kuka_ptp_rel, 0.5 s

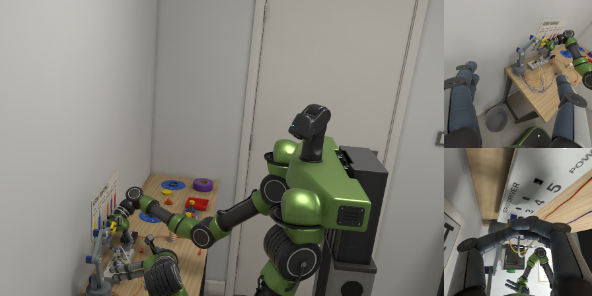R joints 23 40 65 58 -91 153, 669 -297 67, -17 61 -77, -90 -41 -12, 0, tips 0 -7 127, 12 -1 127, -12 14 131. L joints 20 18 137 97 -107 86, 500 139 315, 67 -63 -39, -63 -76 14, 126, tips 0 75 145, 12 -74 147, -12 -74 147. Torso joints 504. Base. Camera 255 1310 1046, 3 -95 -30, -99 -6 9

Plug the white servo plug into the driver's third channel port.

R: PTP_REL {A1 -0.09, A2 -0.20, A3 -0.07, A4 -0.02, A5 0.21, A6 -0.17}
R: SET_thumb({thumb_x 0.0, thumb_y -10.2, thumb_z 7.6})
R: SET_index({index_x 0.0, index_y 6.7, index_z 4.4})
R: SET_middle({middle_x 0.0, middle_y 6.2, middle_z 4.3})
L: PTP_REL {A1 -0.02, A2 0.01, A3 -0.05, A4 -0.03, A5 0.00, A6 -0.03}
